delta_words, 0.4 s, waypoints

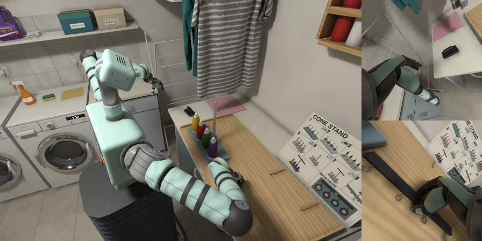R 210 836 568, 0 100 0, 96 0 27, 36, tips 13 15 105, 20 64 106, 5 64 105. L -193 634 1181, 0 100 0, -63 0 -77, 81, tips 13 10 103, 18 -89 104, 3 -90 105. Base. Camera 861, -3 60 80, 100 6 0

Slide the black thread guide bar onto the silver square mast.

R down 1 away 1 close 12t500506500i500494500m500495500 L right 0t500500500 B500500500
